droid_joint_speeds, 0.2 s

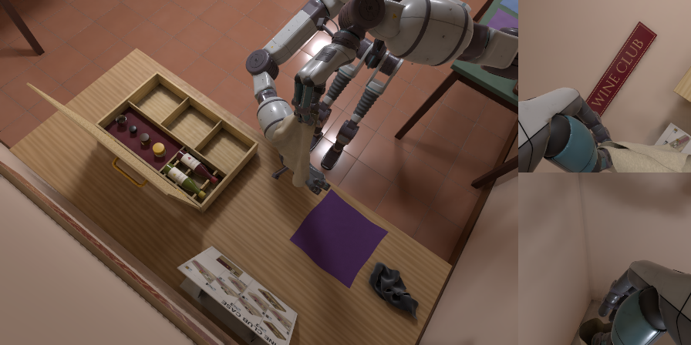R joints 81 19 -66 81 -122 -36 46, 881 119 1255, 53 -1 85, 2 100 0, 26, tips 22 35 153, 30 82 155, 6 81 154. L joints 154 23 -104 83 68 -72 46, 860 40 1515, 44 31 -84, -89 22 -39, 0, tips 21 -50 152, 30 -69 154, 6 -67 153. Torso joints 480. Base. Camera 1327 168 2197, -37 -18 -91, -59 81 8

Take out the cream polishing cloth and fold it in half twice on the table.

[0.01, 0.00, 0.00, 0.00, 0.00, 0.01, 0.00, 0.78, 0.000, 0.000, 0.000, 0.000, 0.000, 0.000, 0.000, 0.000, 0.000, 0.00, 0.00, 0.00, 0.00, 0.00, 0.00, 0.00, 1.00, 0.000, 0.000, 0.000, 0.000, 0.000, 0.000, 0.000, 0.000, 0.000, 0.000, 0.000, 0.000, 0.00]
